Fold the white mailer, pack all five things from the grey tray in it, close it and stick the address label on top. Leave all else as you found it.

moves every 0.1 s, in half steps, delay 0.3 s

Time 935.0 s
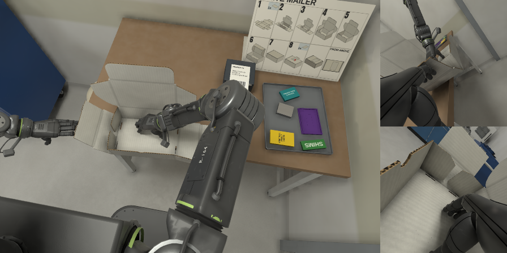C565 R464709338497600501405497531080t512490603i517586605m503586605r489587602l476585587e523606308 L393695327525597505405526485080t513531589i517390589m503390591r489389588l474397572e320622275

hold
hold
Rm501486502 L504498501
Lm501498499
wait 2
L523486504t500498502i500503503m500502502r500503502l501503504
Rm500486501 L540470508500502500500t500492507i500508508m500509507r500509507l502508508
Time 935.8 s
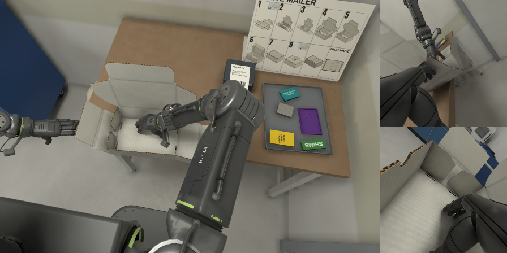C565 R464709338497600501405497531080t513491603i517586605m503586605r489587602l476585587e524606308 L393694327526596505405526485080t513531589i517390589m504389591r489389588l474396572e320622275

L555460513t500489509i500511509m500513509r500512509l502511510
L559456514501502498500t500490507i500513509m500512509r500512508l501511509
L558458513500504497500i500514508m500512507r500512507l500510507
Rm501487501 L558458513500504497500t500496502i500513507m500512505r500511505l500511506e513516525
L558460513500508497500t500495502i500513504m500512502r500511503l500509505
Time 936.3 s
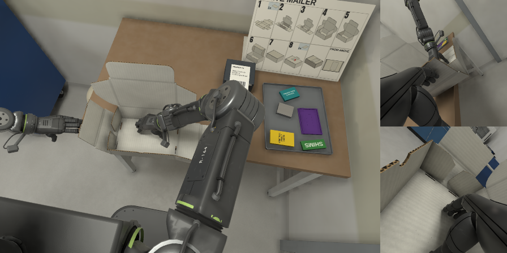C565 R464709338497600501405497531080t512491603i517586605m503586605r489587602l476585587e523606308 L400689329526596504405526486080t513521598i517401599m504402601r489401597l477409584e321624277

L561462515501510496500t500494504i500512502m500511501r500510501l500509504
L560464520501520493500t500493504i500510500m499511500r500511501l500503501
L561466524501526490500t500491503i500506499m499505500r500506500l500503501
L563474522500526487500t500488502i500501499m500503500r500506500
Rm500487502 L567484518500520484500t500487501i500503500r500505500
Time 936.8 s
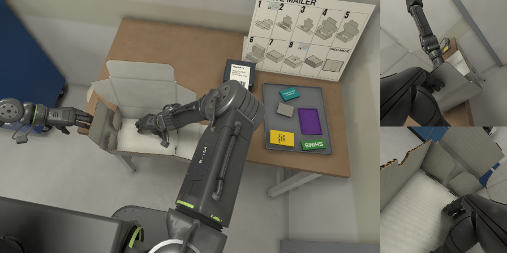C565 R464709338497600501405497531080t513491603i517586605m504586605r489587602l476585587e523606308 L412681332529596503405529492077t513513602i517423606m504423606r489419602l477424591e325629283

L567498510500512479500t500490500
L569514506499506473500t500499500m500501499
L562532501499502473500t500486500i500510499m500505499
L555546497498500475500t501472498i500516499m500508499
L546556495500498479500t501470495i500514498m500507499
